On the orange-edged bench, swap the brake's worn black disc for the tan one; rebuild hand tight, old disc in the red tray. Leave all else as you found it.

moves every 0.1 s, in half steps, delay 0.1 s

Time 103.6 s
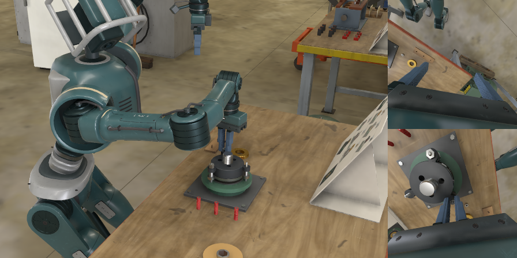C526 R525682588499600498416500554012e499629517 L505634686499600501503499600110e442594726

hold
R504500499500508497515
R504500499500518497512
R503500500500538500500
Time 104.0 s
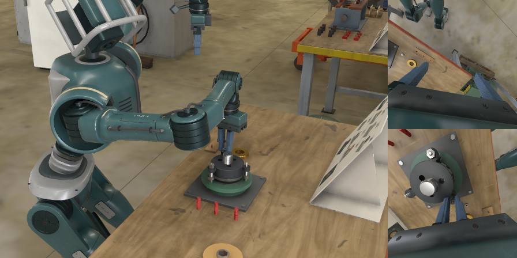C526 R525682587500600498418501557018e499629517 L505634686499600501503499600110e442594726

R500498503500558500500e498488501
R498498501500586500500
R498500501500608500500
R498500501500616500500
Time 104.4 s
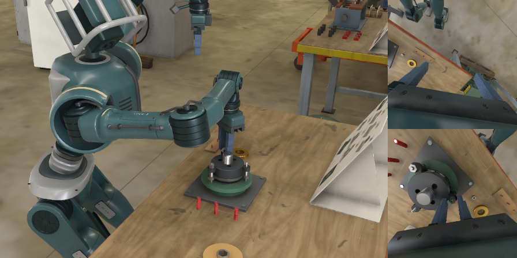C526 R525682588498600498469501595024e499627517 L505634686499600501503499600110e442594726

R500500500500616500500e496480501
R500502497500618500500
R500500500500618500500
R500500500500618500500
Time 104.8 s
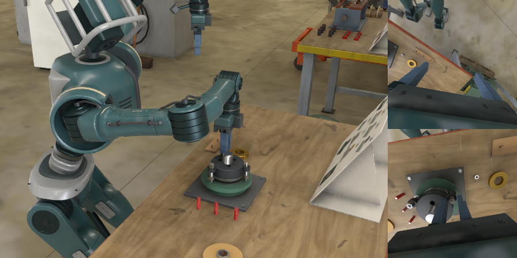C526 R526682588498600500545501589024e498624517 L505634686499600501503499600110e442594726

R501500502500618500500
R500502500500618500500e496482501
R499500498500618500500
R497500500500618500500
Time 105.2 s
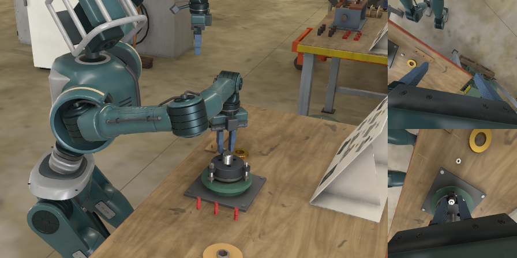C526 R526682588498600502600501510024e498620518 L505634686499600501503499600110e442594726

R498500501500618500500
R500500500500618500500e494478505
R502500499500618500500
R500500500500618500500
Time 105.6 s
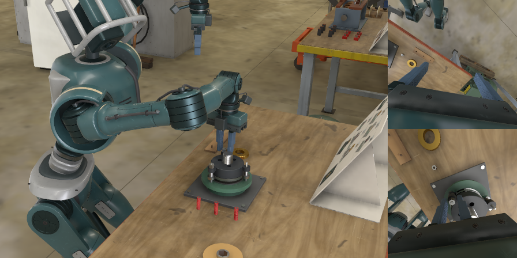C526 R526682587500600502569501428024e496616519 L505634686499600501503499600110e442594726

R500500500500616500500
R500500500500616500500e494474508
R500500500500618500500
R500500500500618500500
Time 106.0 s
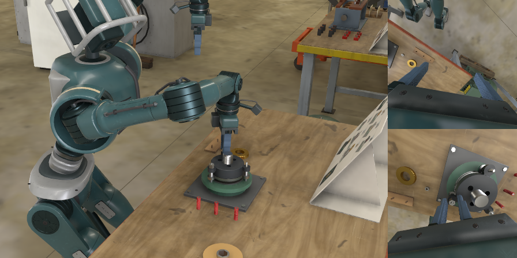C526 R526682587502600501499501400024e496613520 L505634686499600501503499600110e442594726

R500500500498618501500
R500500500500618500500
R500500500500610500500e491472514
R500500500500568500500
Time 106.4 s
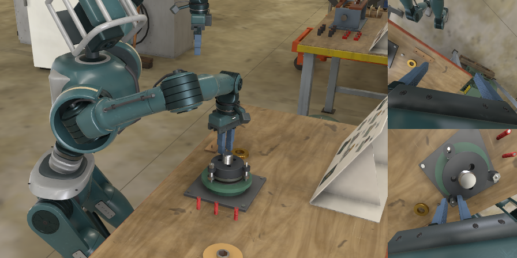C526 R525682587502600499416501446024e494606522 L505634686499600501503499600110e442594726

hold
hold
R500500500500500500500
hold
hold
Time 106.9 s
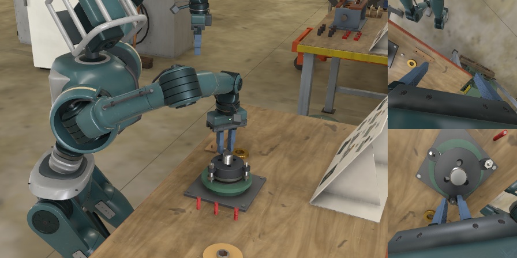C526 R525682587502600499411501455024e493605523 L505634686499600501503499600110e442594726

R499500498500492500476
R497500500500482500500
R497500500500464500500
R500500500500442500500
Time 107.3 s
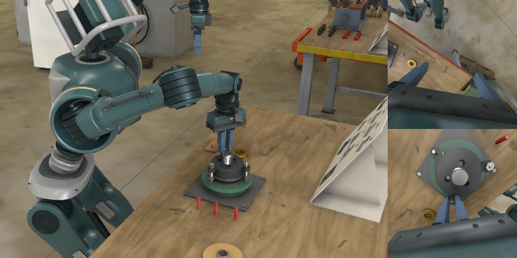C526 R525682587502600499416501446013e493606523 L505634686499600501503499600110e442594726

R499500498500416500500
R500500500500394500500
R500500500500384500500
R500500500500382500500e506520495
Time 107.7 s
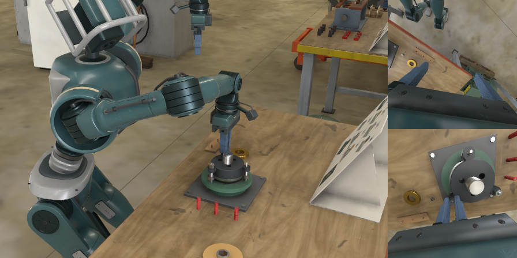C526 R525682587502600501469501405012e495610521 L505634686499600501503499600110e442594726

R502500499500382500500
R502500499500384500500
R502500499500382500500
R502500499500382500500e505516496
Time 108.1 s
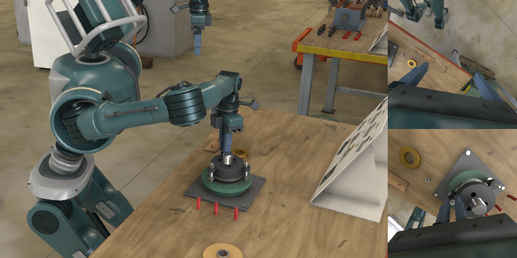C526 R526682587501600502555501416012e496615519 L505634686499600501503499600110e442594726

R502500499500382500500
R500500497500382500500
R500500497500382500500
R502500496500384500500e503514497
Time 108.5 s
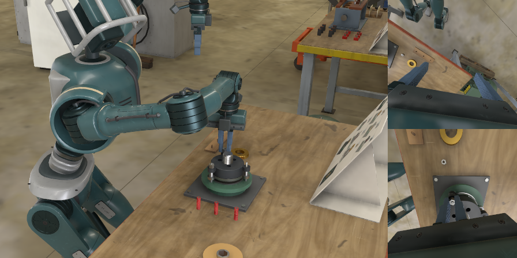C526 R526682588499600502600501502012e498620518 L505634686499600501503499600110e442594726

R502500496500384500500
R502500496500382500500
R503500497500382500500
R503500497500382500500e503510500
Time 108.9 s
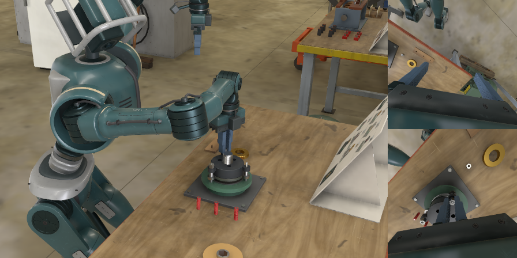C526 R525682588497600500561501579012e498624517 L505634686499600501503499600110e442594726

R503500497500382500500
R502500499500382500500
R502500499500382500500
R502500499500382500500e502508499
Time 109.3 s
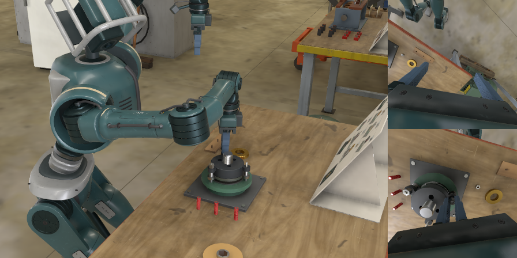C526 R525682588498600498476501597012e499627517 L505634686499600501503499600110e442594726

R502500499502382499500
R502500499502390499500
R502500499500432500500
hold
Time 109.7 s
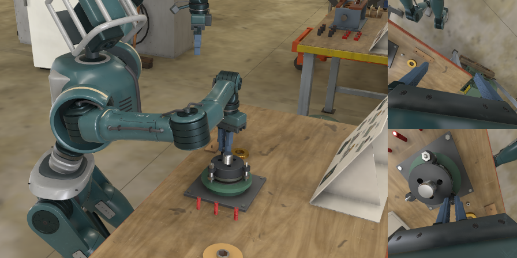C526 R525682588500600498419501558012e499629517 L505634686499600501503499600110e442594726

hold
hold
R502500499500506500514
R500498500500516500512
R500498500500538500500
